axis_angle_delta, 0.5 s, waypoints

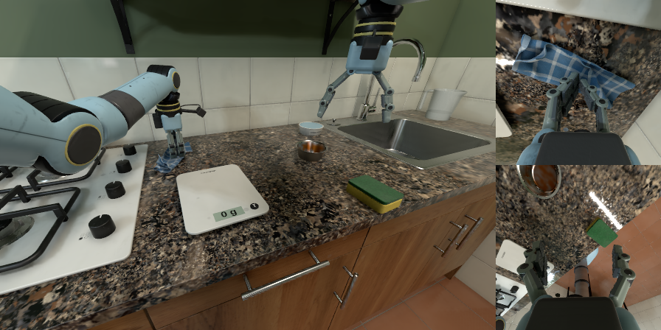R 641 5 171, 0 0 -100, 0 -100 0, 104. L 591 487 10, 5 6 -100, 64 76 8, 3. Head 24 29. Camera 155 37 289, 80 36 -48, 41 -91 0

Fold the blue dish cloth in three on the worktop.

right position: 0.1 0.0 0.0; rotation: -0.50 0.79 -0.35 0.1
left position: 1.7 -3.3 -0.5; rotation: -0.03 0.51 -0.86 0.2; gripper: 0.6
